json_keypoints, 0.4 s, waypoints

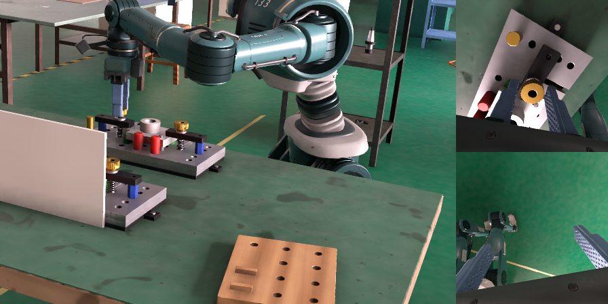R 269 -419 266, 0 0 -100, 0 -100 0, 110. L 444 138 96, 0 0 -100, -33 -94 0, 37. Base. Camera 571 1677 539, -23 -92 -33, -97 21 8
{"right": {"points": [269.2, -419.2, 386.2, 269.2, -354.2, 266.2, 269.2, -484.2, 266.2]}, "left": {"points": [444.0, 138.0, 215.8, 434.5, 111.1, 95.8, 453.4, 164.6, 95.7]}, "base": [0.0, 0.0, 0.000]}

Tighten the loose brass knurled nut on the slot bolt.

{"right": {"points": [268.9, -419.3, 386.2, 268.9, -354.3, 266.2, 268.9, -484.3, 266.2]}, "left": {"points": [443.6, 138.2, 215.7, 458.7, 114.0, 95.7, 428.7, 162.1, 95.6]}}
